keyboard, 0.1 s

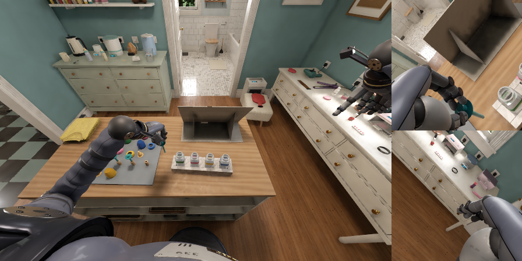R 556 300 370, 1 100 0, 97 0 23, 96, tips 15 -12 123, 21 106 124, 4 106 125, -13 107 122, -28 104 102. L -158 467 359, 1 100 4, -38 4 -93, 7, tips 15 -36 124, 24 -58 125, 6 -58 125, -10 -41 58, -21 -41 53. Base. Camera 705, 0 74 67, 100 0 0

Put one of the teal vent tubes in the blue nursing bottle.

L> d29 r3 s1 e1 x7
